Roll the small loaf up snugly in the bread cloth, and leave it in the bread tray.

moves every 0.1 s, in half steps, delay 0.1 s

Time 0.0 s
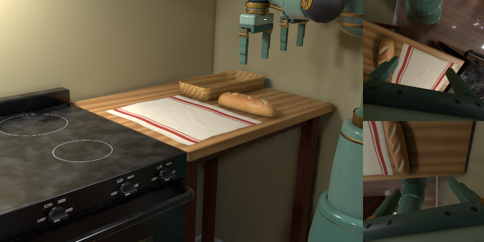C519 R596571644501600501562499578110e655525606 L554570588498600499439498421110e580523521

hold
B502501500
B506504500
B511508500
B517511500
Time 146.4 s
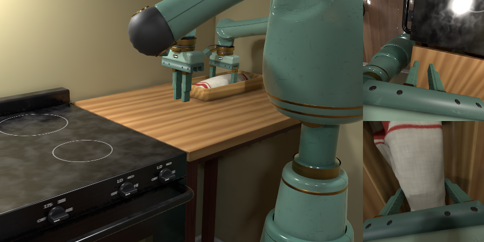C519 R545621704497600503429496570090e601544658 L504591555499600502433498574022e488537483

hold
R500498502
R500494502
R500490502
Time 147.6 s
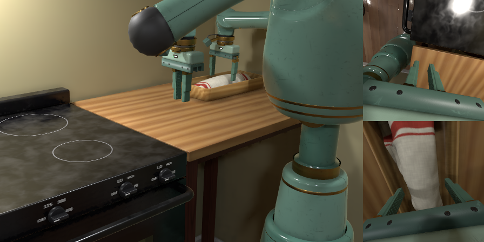C519 R544610705497600504429496570094e605544661 L504591555499600502433498574022e488537483

R501464496
R503466491
R504464489500500502500
R504462485
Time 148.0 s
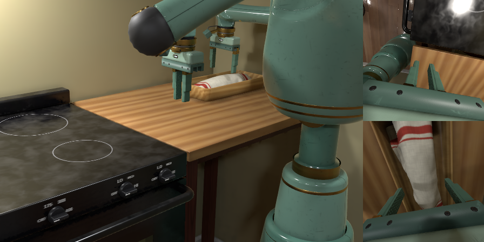C519 R544602704497600504429495571094e607543662 L504591555499600502433498574022e488537483

R503462481500502502500
R502464477502502502500
R503464473 L500500500
R503464471
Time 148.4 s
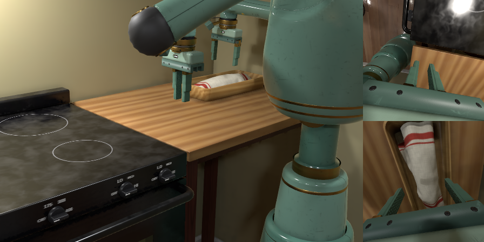C519 R545594700495600505430493571094e612543664 L504591555499600502433498574022e488537483

R503466471500502502500
R501470473
R502474475502502502500
R502478477
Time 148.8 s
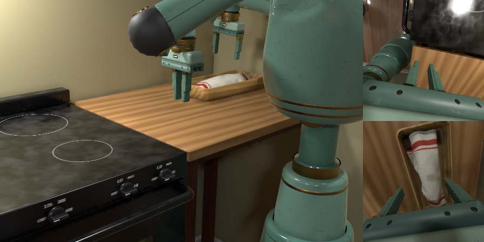C519 R546587694494600506431491572094e616543665 L504591555499600502433498574022e488537484

R501484482
R500488490
R499494494
hold
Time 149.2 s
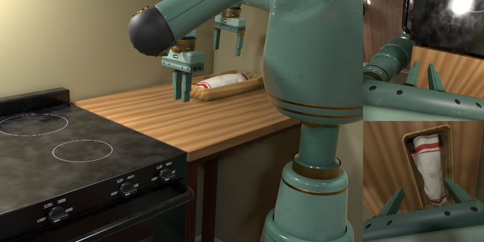C519 R546584691494600508431490572094e617542665 L504591555499600502433498574022e488537484

hold
hold
hold
hold
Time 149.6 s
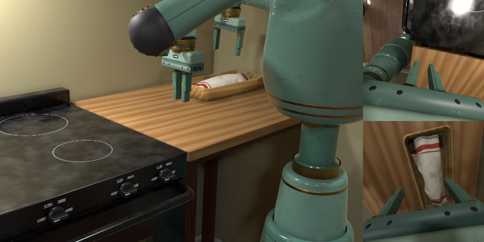C519 R546583690494600507431490572094e617542665 L504591555499600502433498574022e488537484

hold
hold
hold
hold
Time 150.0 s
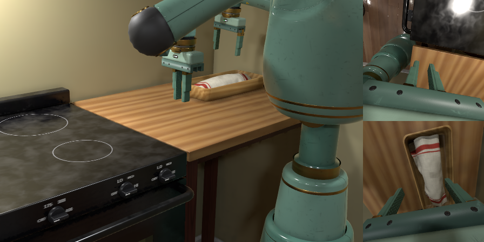C519 R545583690494600507431491572094e617542665 L504591555499600502433498574022e488537484

hold
hold
hold
hold
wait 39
done
